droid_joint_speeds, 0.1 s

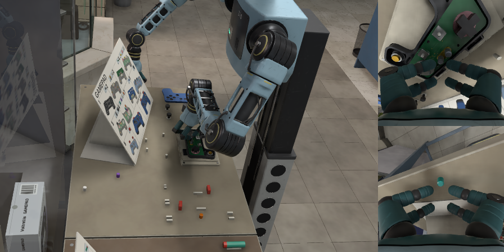R joints 61 64 -106 81 98 -38 -151, 425 -363 15, 9 23 -97, -94 33 0, 22, tips 19 -19 109, 19 19 109, -19 19 109, -19 -19 109. L joints 24 19 -88 109 20 -85 -52, 220 -22 31, 7 -8 -99, 77 64 0, 15, tips 19 15 109, 19 -16 109, -19 -15 109, -19 15 109. Torso joints 891. Base. Camera 520 1326 1069, -18 -79 -58, -98 13 12

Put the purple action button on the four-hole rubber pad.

[0.00, 0.00, 0.00, 0.00, 0.00, 0.00, 0.00, 0.80, 0.000, 0.000, 0.000, 0.000, 0.000, 0.000, 0.000, 0.000, 0.000, 0.000, 0.000, 0.000, 0.02, 0.00, 0.03, 0.04, 0.03, -0.05, -0.01, 0.87, 0.000, 0.000, 0.000, 0.000, 0.000, 0.000, 0.000, 0.000, 0.000, 0.000, 0.000, 0.000, 0.000, 0.000, 0.000, 0.00]
